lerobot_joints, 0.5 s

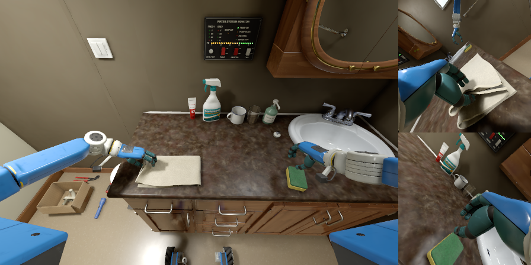R joints 31 106 -65 127 -162 20 -99, 468 -379 947, 17 3 -98, 97 16 17, 32, tips 15 23 125, 21 71 125, 4 70 126. L joints 34 67 -55 88 138 -54 -95, 498 226 871, 3 -35 -94, -6 93 -35, 33, tips 15 -23 124, 21 -70 125, 4 -71 126. Torso joints 661. Base. Head 0 46. Camera 134 0 1452, 70 0 -72, 0 -100 0
{"right_j1.pos": 31.2, "right_j2.pos": 106.3, "right_j3.pos": -65.3, "right_j4.pos": 126.9, "right_j5.pos": -161.8, "right_j6.pos": 20.1, "right_j7.pos": -99.0, "right_grip.pos": 33, "right_thumb_x.pos": 15.3, "right_thumb_y.pos": 23.3, "right_thumb_z.pos": 124.6, "right_index_x.pos": 21.1, "right_index_y.pos": 70.7, "right_index_z.pos": 125.4, "right_middle_x.pos": 4.1, "right_middle_y.pos": 70.0, "right_middle_z.pos": 125.5, "left_j1.pos": 33.9, "left_j2.pos": 67.3, "left_j3.pos": -55.3, "left_j4.pos": 87.5, "left_j5.pos": 138.2, "left_j6.pos": -54.0, "left_j7.pos": -94.7, "left_grip.pos": 34, "left_thumb_x.pos": 14.8, "left_thumb_y.pos": -23.0, "left_thumb_z.pos": 124.1, "left_index_x.pos": 20.9, "left_index_y.pos": -70.4, "left_index_z.pos": 125.0, "left_middle_x.pos": 4.0, "left_middle_y.pos": -70.7, "left_middle_z.pos": 125.6, "t1.pos": 660.5, "forward.pos": 0.0, "left.pos": 0.0, "turn_left.pos": 0.0, "pan.pos": 0.0, "tilt.pos": 45.7}

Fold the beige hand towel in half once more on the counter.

{"right_j1.pos": 31.2, "right_j2.pos": 106.3, "right_j3.pos": -65.3, "right_j4.pos": 126.9, "right_j5.pos": -161.8, "right_j6.pos": 20.1, "right_j7.pos": -98.9, "right_grip.pos": 34, "right_thumb_x.pos": 15.3, "right_thumb_y.pos": 23.4, "right_thumb_z.pos": 124.6, "right_index_x.pos": 21.1, "right_index_y.pos": 70.7, "right_index_z.pos": 125.4, "right_middle_x.pos": 4.0, "right_middle_y.pos": 70.4, "right_middle_z.pos": 125.8, "left_j1.pos": 33.8, "left_j2.pos": 69.4, "left_j3.pos": -53.5, "left_j4.pos": 87.0, "left_j5.pos": 139.5, "left_j6.pos": -56.9, "left_j7.pos": -95.0, "left_grip.pos": 33, "left_thumb_x.pos": 14.9, "left_thumb_y.pos": -22.5, "left_thumb_z.pos": 124.4, "left_index_x.pos": 20.9, "left_index_y.pos": -70.6, "left_index_z.pos": 124.9, "left_middle_x.pos": 4.1, "left_middle_y.pos": -70.1, "left_middle_z.pos": 125.6, "t1.pos": 660.5, "forward.pos": 0.0, "left.pos": 0.0, "turn_left.pos": 0.0, "pan.pos": 0.0, "tilt.pos": 45.7}
